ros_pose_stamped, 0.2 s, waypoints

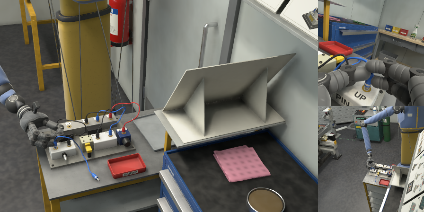R 771 -624 88, 97 19 -13, 21 -96 18, 0, tips 0 -12 161, 15 1 157, -15 11 162. Base. Camera 1937 -1088 1116, -63 52 -57, 60 80 6
pose: {position: {x: 0.7714, y: -0.6241, z: 0.0880}, orientation: {x: -0.740, y: -0.138, z: -0.658, w: 0.004}}
gripper: {position: 0.0000}
thumb: {thumb_x: 0.0000, thumb_y: -0.0119, thumb_z: 0.1608}
index: {index_x: 0.0152, index_y: 0.0006, index_z: 0.1570}
middle: {middle_x: -0.0152, middle_y: 0.0110, middle_z: 0.1622}
base: {forward: 0.0000, left: 0.0000, turn_left: 0.000}

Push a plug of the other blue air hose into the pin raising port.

pose: {position: {x: 0.7698, y: -0.6245, z: 0.0765}, orientation: {x: -0.741, y: -0.138, z: -0.657, w: 0.004}}
thumb: {thumb_x: 0.0000, thumb_y: 0.0030, thumb_z: 0.1503}
index: {index_x: 0.0152, index_y: -0.0039, index_z: 0.1545}
middle: {middle_x: -0.0152, middle_y: -0.0055, middle_z: 0.1537}
